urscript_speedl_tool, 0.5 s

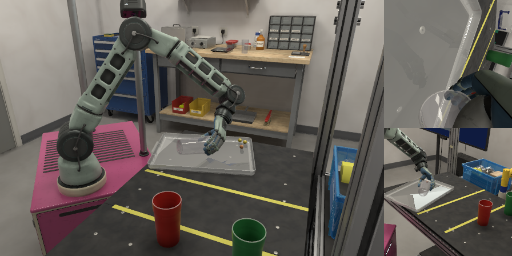R 46 476 946, -79 59 -16, 36 24 -90, 57, tips 12 5 104, 18 74 105, 4 75 105, -11 74 102, -23 71 92. Camera 528, 0 39 92, 100 0 0

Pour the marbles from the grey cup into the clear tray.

speedl(in_tool([-0.095, 0.003, -0.046, -0.05, 0.43, 0.29]), a=5)
rq_move(122)
set_thumb([0.000, 0.000, 0.000])
set_index([0.000, 0.000, 0.000])
set_middle([0.000, 0.000, 0.000])
set_ring([0.000, 0.000, 0.000])
set_little([0.000, 0.000, 0.000])
